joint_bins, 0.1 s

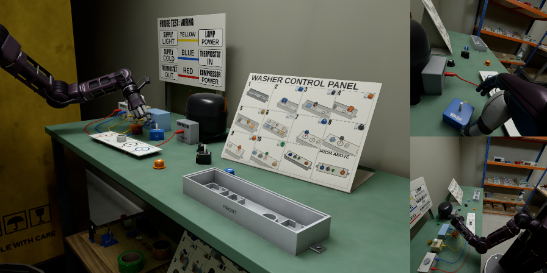R joints 42 15 70 82 -74 -81 91, 256 -630 76, 7 -43 -90, -97 -25 5, 64, tips 12 1 105, 20 77 105, 5 78 106, -8 34 56, -17 33 50. Torso joints 709. Base. Camera -1070 -991 380, 96 10 -26, 11 -99 0

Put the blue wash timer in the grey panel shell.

129 128 129 128 127 129 128 200 128 128 128 128 128 128 128 128 128 128 128 128 128 128 128 128 128 128 128
